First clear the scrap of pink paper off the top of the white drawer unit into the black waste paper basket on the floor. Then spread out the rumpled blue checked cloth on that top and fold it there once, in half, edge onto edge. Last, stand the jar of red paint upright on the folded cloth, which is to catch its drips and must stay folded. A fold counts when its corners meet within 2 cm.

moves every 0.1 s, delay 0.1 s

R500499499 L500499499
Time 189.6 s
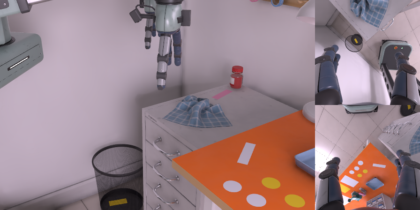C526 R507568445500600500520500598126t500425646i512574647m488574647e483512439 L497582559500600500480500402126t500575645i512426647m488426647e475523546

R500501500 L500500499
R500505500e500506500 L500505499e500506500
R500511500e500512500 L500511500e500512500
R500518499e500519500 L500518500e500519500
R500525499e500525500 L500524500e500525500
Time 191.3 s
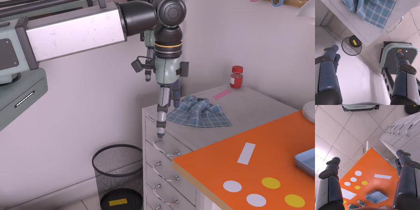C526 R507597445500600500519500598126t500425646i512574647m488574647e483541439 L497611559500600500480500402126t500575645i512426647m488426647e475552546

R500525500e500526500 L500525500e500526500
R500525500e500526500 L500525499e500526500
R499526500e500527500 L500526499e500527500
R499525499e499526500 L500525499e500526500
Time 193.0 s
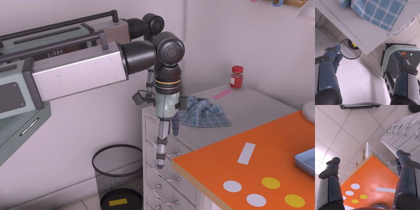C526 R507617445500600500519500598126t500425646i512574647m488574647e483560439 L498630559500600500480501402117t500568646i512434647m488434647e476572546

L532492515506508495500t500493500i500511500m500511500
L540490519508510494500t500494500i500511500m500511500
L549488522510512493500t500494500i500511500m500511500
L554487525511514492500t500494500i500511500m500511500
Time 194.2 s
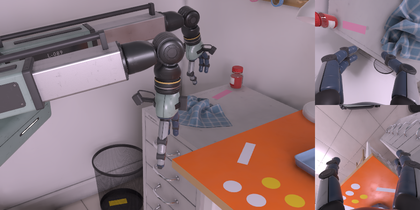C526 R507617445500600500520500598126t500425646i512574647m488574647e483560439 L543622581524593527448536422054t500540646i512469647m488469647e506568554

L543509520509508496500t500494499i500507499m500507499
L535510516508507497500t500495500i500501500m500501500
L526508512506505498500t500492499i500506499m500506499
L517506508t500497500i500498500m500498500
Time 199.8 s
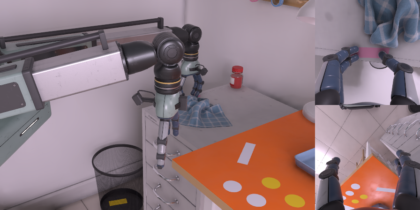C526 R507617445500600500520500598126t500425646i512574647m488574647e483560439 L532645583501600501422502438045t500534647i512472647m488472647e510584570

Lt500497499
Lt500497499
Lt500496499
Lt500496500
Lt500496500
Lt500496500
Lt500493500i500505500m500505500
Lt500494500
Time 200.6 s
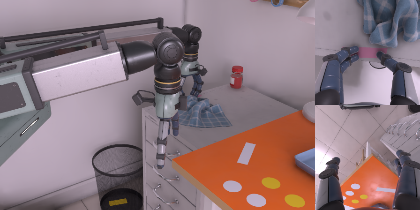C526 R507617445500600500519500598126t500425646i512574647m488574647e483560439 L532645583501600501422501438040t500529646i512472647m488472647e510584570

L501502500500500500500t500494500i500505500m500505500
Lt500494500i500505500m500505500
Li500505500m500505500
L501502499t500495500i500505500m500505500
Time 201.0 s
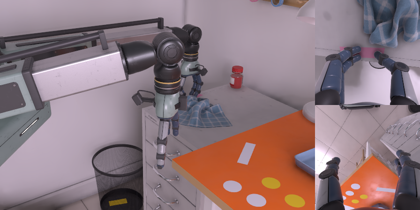C526 R507617445500600500520500598126t500425646i512574647m488574647e483560439 L532645583501600501422501438028t500523646i512478647m488478647e510584570

Lt500495500i500505500m500505500
Lt500495500i500505500m500505500
Lt500495500i500505500m500505500
Lt500495500i500505500m500505500
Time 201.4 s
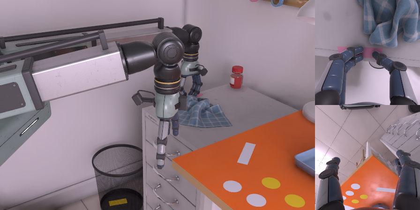C526 R507617445500600500520500598126t500425646i512574647m488574647e483560439 L532645583500600501422501438018t500518646i512484647m488484647e510584570

Lt500495500i500505500m500505500
Lt500495500i500505500m500505500
Lt500495500i500505500m500505500
Lt500495500i500505500m500505500
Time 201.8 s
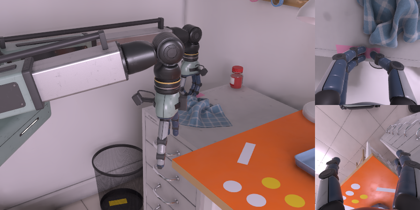C526 R507617445500600500520500598126t500425646i512574647m488574647e483560439 L532645583501600501422501438007t500513645i512489647m488489647e510584570

Lt500495500i500505500m500505500
Lt500495500i500506500m500506500
Lt500495500i500506500m500506500
Lt500496500i500506499m500506499
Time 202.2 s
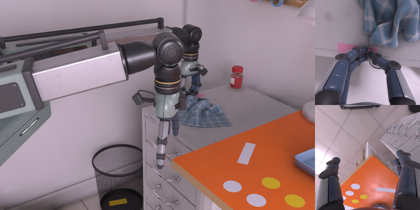C526 R507617445500600500520500598126t500425646i512574647m488574647e483560439 L532645583501600501422501438000t500508645i512494647m488495647e510584570

L500502498t500495500i500506500
Lt500491496i500508497m500508497
Lt500482491i500515493m500515493
L500499499t500475485i500521488m500521489
L500494499i500520489
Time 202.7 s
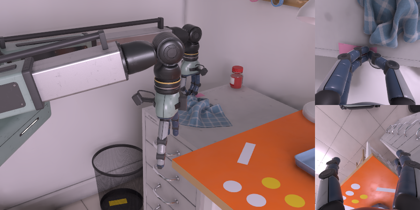C526 R507617445500600500519500598126t500425646i512574647m488574647e483560439 L532645583501600501422501438000t500507646i512496648m488497647e510584570

L499486500
L498476501
L494468502m500518490
L491464504
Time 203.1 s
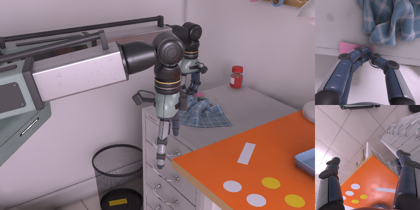C526 R507617445500600500520500598126t500425646i512574647m488574647e483560439 L532642583501600501422501438000t500506646i512498647m488499647e510581570

L487464505
L486468506
L488475505
L491482503
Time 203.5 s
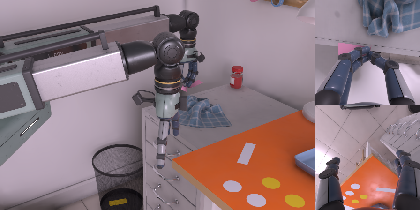C526 R507617445500600500520500598126t500425646i512574647m488574647e483560439 L529631585501600501422501438000t500506646i512498647m488499646e507572571

L495489502
hold
L499497500
hold
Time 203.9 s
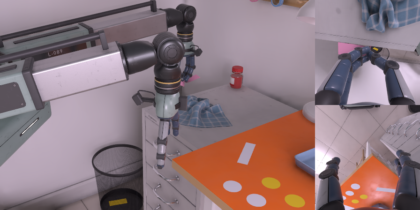C526 R507617445500600500520500598126t500425646i512574647m488574647e483560439 L526627586501600501422501438000t500506646i512498647m488499646e505568572

hold
R500499502500501500500t500511500i500488500m500488500 L496497501
R500499505501503500500t500512500 L491495503
R501498512502507499500t500511499i500489499m500489499 L482492507
R502498518503510499500t500508499i500490499m500490499 L473491510500499501500
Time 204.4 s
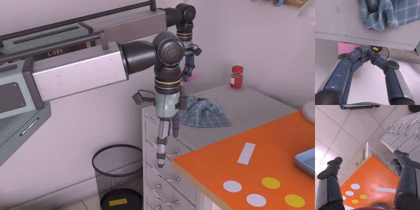C526 R507617446500600500521500598110t500435646i512563647m488563647e483560440 L525626586501600501422501438000t500506646i512498647m488499646e503568572

R502497526503514498500t500506500i500489500m500489500 L463492515499498501500
R503497532504517498500t500506500i500488500m500488500 L453496519499496501500
R503497539505521498500t500506500i500488500m500488500 L445504522499495501500
R504496544506523499500t500507500i500488500m500488500 L440514524500493501500
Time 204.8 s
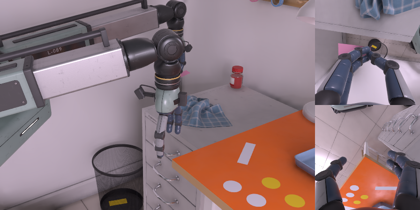C526 R508616453502600503533497594092t500442646i512552647m488552647e483560444 L516625590500600500423500437000t500506646i512498647m488499646e495566575

R505496547507525499500t500508500i500488500m500488500 L440527524500493500500
R505496548507525499500t500509500i500488500m500488500 L442538523500493500500
R505497548508525499500t500509500i500495500m500495500 L447549520500494500500
R504499548508525500500t500509500i500495500m500495500 L451556518
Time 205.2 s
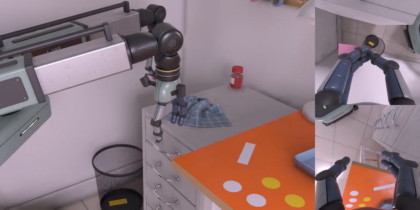C526 R509615467504600509556490582070t500451646i512538647m488538647e484559454 L497631598500600500427500431000t500506646i512498647m488499646e479572581

R504501548508525501500t500509500i500496500m500496500 L455562515501497500500
R504504548508525501500i500499500m500499500 L458566513
R504506548508525501500t500505499i500494499m500494499 L460569512
R505509548509525501500t500504500i500499500m500499500 L461570512
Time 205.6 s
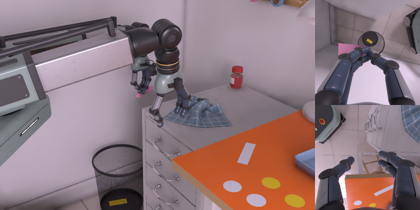C526 R511616483507599515576485563055t500461646i512533647m488533647e484560464 L482650603500600500430500428000t500506646i512498647m488499646e465588585

R505510548509525502500t500504500i500497500m500497500 L462570512500500501500
R505512548509525502500t500513498i500491499m500491499 L462570512
R504512548509525503500t500503500i500498500m500498500 L463571511
R504513548509525503500t500499500i500502500m500502500 L465571510
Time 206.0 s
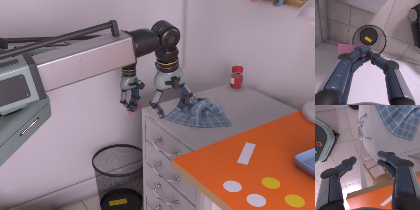C526 R513619498510597521591482538045t500467645i512530646m488530646e484563474 L470673607500600500431500428000t500506646i512498647m488499646e456607588

R505512548510525503500 L469572509
R505513548510524503500 L473572508
R505513548510524504500 L479571506
R504513547510524504500 L484566504
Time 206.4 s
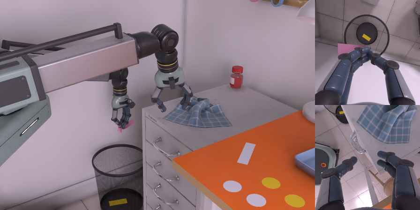C526 R514623514514595527598483511047t500467645i512531646m488531646e485567484 L460696611500600500430499428000t500506646i512498647m488499646e448626591

R504511545510523505500 L490558502
R504511541509521505500 L495548501
R503509535508518504500 L498535500
R503507529507514503500 L499524500
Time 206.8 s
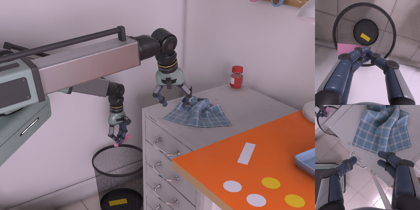C526 R516628530517593533598489482047t500467645i512531646m488531646e485573496 L456718612499600500430499428000t500506646i512498647m488499646e445646593

R502505522505510502500 L499513499
R502503514504507502500
R501502508
hold
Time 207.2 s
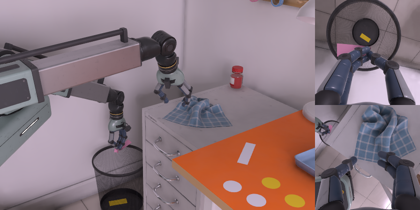C526 R516629537518592536595493471047t500467645i512531646m488531646e485575500 L456722612499600500430500428000t500506646i512498647m488499646e445649593

hold
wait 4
R500498499
hold
hold
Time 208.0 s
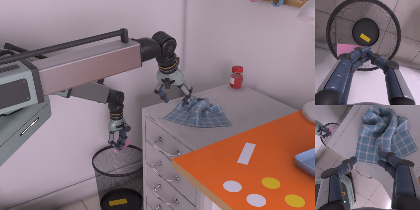C526 R517630538518591537595494469047t500467645i512531646m488531646e486575500 L456722612500600500430500428000t500506646i512498647m488499646e445649593

Lt500480488i500515492m500514492
Lt500495495i500501497m500500497
Lt500512499i500485500m500484500
Lt500518500i500483500m500483500
Lt500520502i500479501m500478501
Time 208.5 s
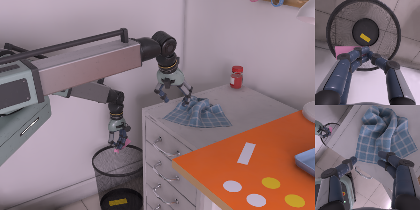C526 R517629538518591537595494469047t500467645i512531646m488531646e486575500 L456722612500600500430500428000t500507644i512496646m488496645e445649593

Lt500511501i500488501m500487501
R500499499 Li500494500m500493500
hold
R500502499500501500500
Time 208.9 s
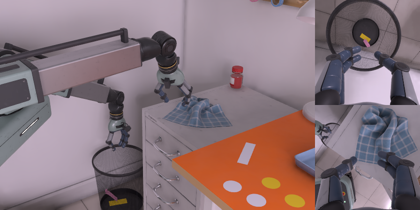C526 R517629538518591537595494469047t500467645i512531646m488531646e486575500 L456722612500600500430500428030t500525645i512477647m488477646e445649593

R499508499
R499518499500502500500
R498529500
R498534500500502500500
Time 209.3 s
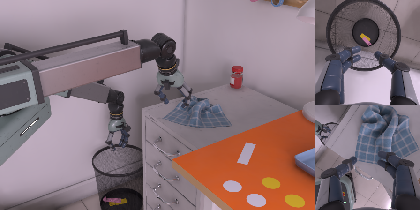C526 R516632538518591537595494468047t500467645i512531646m488531646e485577500 L456722612500600500430500428031t500525645i512477646m488477646e445649593

R499533500
R499526499
R500517499
R500509499
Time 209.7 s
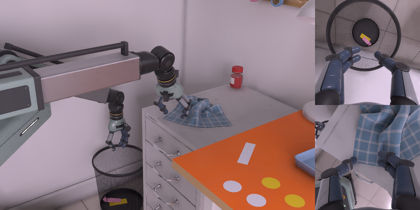C526 R516642538519591536594494467047t500467645i512531646m488531646e485586501 L456722612500600500430500428031t500525645i512477646m488477646e445649593

hold
hold
R500500499
hold
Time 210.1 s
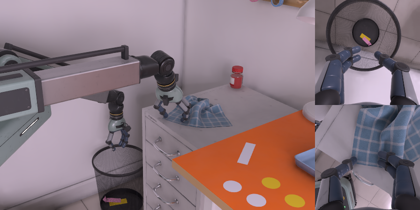C526 R516645538519591536594494467047t500467645i512531646m488531646e484588501 L456722612500600500430500428031t500525645i512477646m488477646e445649593

hold
R500500499
R500501499m500501500
hold
hold
Rm500501501
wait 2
Rt500504500i500496500m500496500 L501495500
R500501499500500500500m500495500 L501489500
R500501499500500499500t500504500i500496500 L500480500
Rt500504500i500496500 L500470500
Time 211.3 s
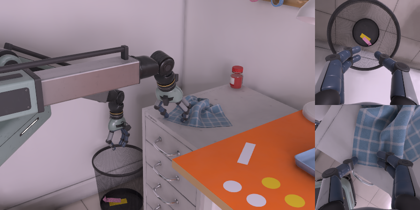C526 R516645538520591536594493467042t500470645i512528646m488530646e484588501 L456721612500600500430500428031t500525645i512477646m488477646e445648593

Rt500504500i500496500m500495500 L500458500
R499501499500501499500t500504500i500496500m500500501 L500448499
Rt500504500i500496500m500501500 L500438499
R499501499500501499500t500504500i500496500 L500431499
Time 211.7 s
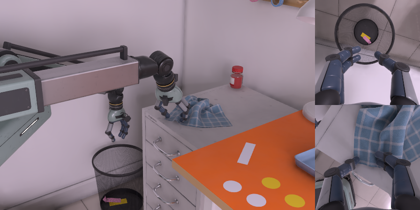C526 R516645538521591536594492466035t500474645i512524646m488528647e484588501 L456708612500600500430500428031t500525645i512477646m488477646e445638593

R500501499499500498500t500504500i500496500 L500427499
R500501499t500504500i500496500 L501426499
R500501499499500498500t500504500i500496500 L503426499500499500500
R501502498499501497500t500504500i500496500 L507427498500498500500
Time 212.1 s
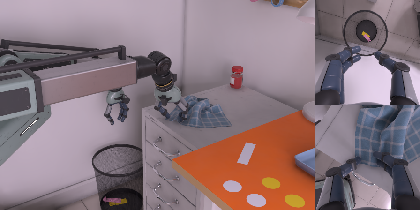C526 R516645538522591535594490466030t500477645i512520646m488529647e482588501 L456686612500600500430500428031t500525645i512477646m488477646e444620591

Rt500504500i500499500 L514428495500495500500
R501502498499501497500t500503499i500498499m500497499 L521430492500493500500
Rt500511496i500491497m500489498 L530432489500489500500
Rt500519492i500485495m500483496 L538434487500487500500
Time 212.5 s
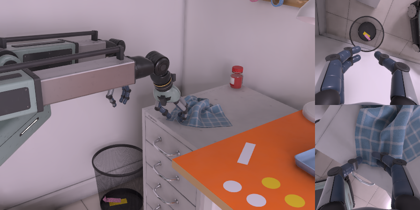C526 R516645538525591534593488465024t500481645i512517646m488528646e481588501 L460664611500600500434500425031t500525645i512477646m488477646e446601590

Rt500520491i500484494m500483495 L545436485500484500500
Rt500515494i500487496m500485496 L550438483500482500500
Rt500509497i500491497m500490497 L554441480500481499500
R500498499t500502502i500496500m500497501 L555444477500480499500
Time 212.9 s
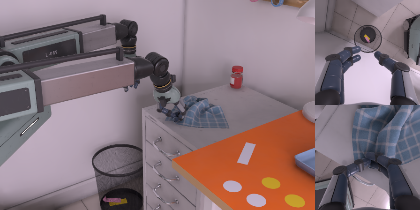C526 R516645538526591534593487465000t500499638i512504642m488511642e481589501 L474644606500600501448500414031t500525645i512477646m488477646e457585587

Rt500497503i500500501m500501502 L556450473500479499500
Rt500497503i500499501 L557456468500478499500
Rt500499502i500497500m500500501 L558465462501477499500
R500499499t500501500i500496499m500499500 L558473455501476498500
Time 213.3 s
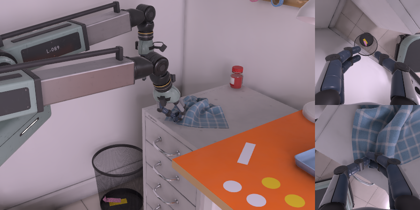C526 R516645538526591534593487465000t500497641i512504644m488511644e480589501 L492629598500600501469501405031t500525645i512477646m488477646e472571581

R500497498502500500500t500503500i500495499m500498500 L558482449502475498500
R500495498504499501500t500505499i500494498m500497500 L559488445502475497500
R500490497507499502500m500496499 L559492442502474497500
R500487496509498503500t500503500i500495499m500497500 L559494441502474496500
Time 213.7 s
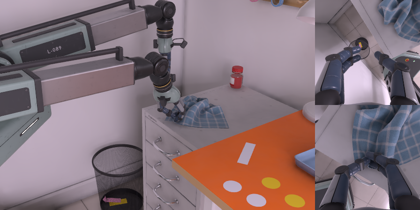C526 R516644537525590536593488465000t500498642i512503645m488511644e480589500 L511623583502600503496503400031t500525645i512477646m488477646e487566568

R500486495512498503500t500503499i500495498 L559495440502473496500
R500488496513497503500i500494498 L559495440501473496500
R500490497514497504500t500504499m500496499 L559496441501474496500
R500493497514497504500t500504498 L557498442501474496500
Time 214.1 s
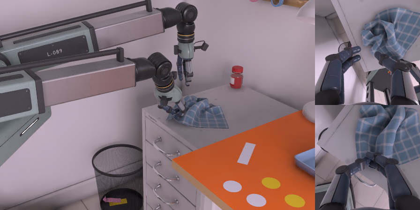C526 R516641537521586547594495467000t500498642i512503645m488511645e482587494 L529622564504600506525505403031t500525645i512477646m488477646e502564552

R500494498514498504500i500494497 L554503444501475496500
R500495498513498503500t500505498i500493497m500495498 L551507447501476497500
R500496498510498503500 L545512452500479497500
R500496498508499502500 L539515457500481497500
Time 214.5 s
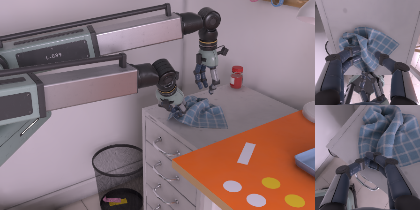C526 R516639536516578560595504469000t500498643i512503646m488511645e484590486 L548623546505599509552505415031t500525645i512477646m488477646e521566533

R501497499505499501500 L530516465499485498500
R500498499 L523515472499488498500
L516513481499492499500
L510510487500494499500
